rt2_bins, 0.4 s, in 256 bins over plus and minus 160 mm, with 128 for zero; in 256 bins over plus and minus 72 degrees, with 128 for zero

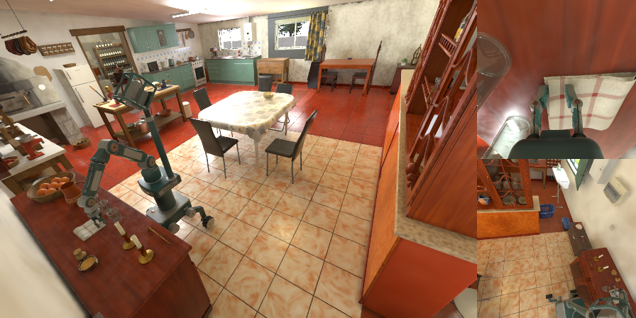R 525 183 14, 5 0 -100, 100 6 5, 27. Base. Camera 614 1484 1000, -64 -53 -56, -58 81 -10

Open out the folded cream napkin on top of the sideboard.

0 132 128 131 126 153 128 173 128 128 128
